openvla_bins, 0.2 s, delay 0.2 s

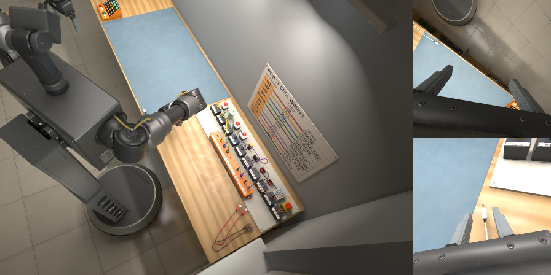R -155 -133 1505, 35 -20 92, 80 57 -18, 40. L -640 -533 1136, -11 44 89, -80 -57 18, 110. Base. Camera 1360, 11 -44 -89

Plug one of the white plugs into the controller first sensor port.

129 127 133 128 129 130 53 128 128 128 128 128 128 255 128 128 128
